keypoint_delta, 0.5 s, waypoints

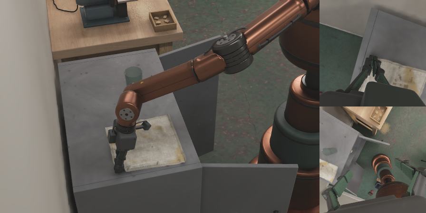R 165 851 1800, 0 100 0, 53 0 85, 138. L -175 1254 1096, -20 98 -7, -27 1 96, 2. Camera 2177, -2 67 75, 100 3 0

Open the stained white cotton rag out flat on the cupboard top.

R500500500 L491473533506501480508496472
